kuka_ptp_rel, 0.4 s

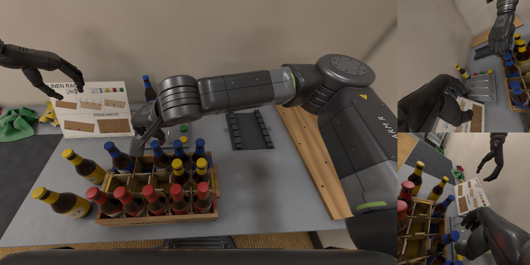R joints 93 11 -87 116 60 -67 51, 338 137 1061, 10 3 -99, 50 86 7, 41, tips 15 19 124, 21 75 125, 4 74 125, -13 75 121, -27 77 109. L joints 91 77 -71 92 117 -76 -39, 443 381 1144, 5 -7 -100, -57 82 -9, 40, tips 15 -19 125, 21 -74 125, 4 -74 126, -13 -75 122, -28 -76 110. Torso joints 344. Base. Head 0 52. Camera 72 4 1429, 61 0 -79, 0 -100 0

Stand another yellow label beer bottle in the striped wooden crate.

R: PTP_REL {A1 1.45, A2 9.90, A3 3.51, A4 6.75, A5 5.23, A6 -2.02, A7 -1.25}
R: GRIP(41.2)
R: SET_middle({middle_x 0.0, middle_y 0.9, middle_z 0.0})
R: SET_little({little_x -0.1, little_y 1.2, little_z 0.2})
L: PTP_REL {A1 0.04, A2 -0.02, A3 0.01, A4 0.09, A5 -0.05, A6 0.00, A7 0.12}
L: GRIP(40.2)
